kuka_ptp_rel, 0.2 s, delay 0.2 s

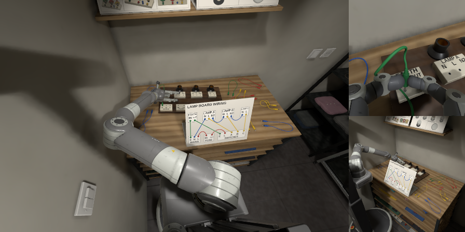R joints -59 86 -59 84 21 10 150, 818 100 63, 71 -43 -56, -52 -86 0, 4, tips 0 -16 158, 30 123 158, 0 11 161, -30 126 155. Torso joints 837. Base. Head -9 55. Camera 10 145 875, 57 -9 -82, -16 -99 0

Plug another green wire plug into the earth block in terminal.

PTP_REL {A1 0.99, A2 -2.25, A3 1.85, A4 0.35, A5 -0.79, A6 0.61, A7 -1.69}
GRIP(0.0)
